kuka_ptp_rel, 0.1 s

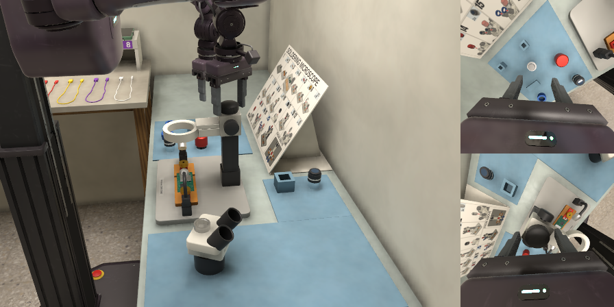R joints 96 13 -101 106 -80 3 57, 385 5 240, 0 -1 -100, -82 -58 1, 71. L joints 86 74 -110 119 -70 -12 -91, 359 316 153, 0 0 -100, -70 -71 0, 60. Torso joints 774. Base. Camera 269 -968 655, 10 86 -49, 99 -12 -1

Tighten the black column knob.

R: PTP_REL {A1 0.53, A2 -0.16, A3 -0.45, A4 0.04, A5 0.44, A6 0.32, A7 -6.59}
